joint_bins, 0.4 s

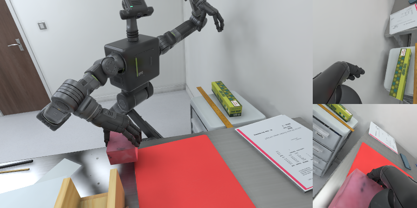R joints 23 73 16 96 98 -94 -35, 411 -468 154, 0 0 -100, 72 70 0, 83, tips 15 -3 125, 21 95 126, 4 95 126, -12 95 122, -28 95 107. L joints 138 68 -73 119 102 -107 54, 348 282 362, 0 0 -100, -100 0 0, 96, tips 15 12 123, 21 -106 124, 4 -106 125, -13 -107 122, -28 -104 102. Torso joints 210. Camera 841 -740 560, -59 63 -50, 77 63 -11

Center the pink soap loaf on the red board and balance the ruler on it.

212 113 44 112 106 135 146 180 128 128 128 128 128 128 128 128 128 128 128 128 128 128 128 128 128 128 128 128 128 128 255 128 128 128 128 128 128 128 128 128 128 128 128 128 128 128 128
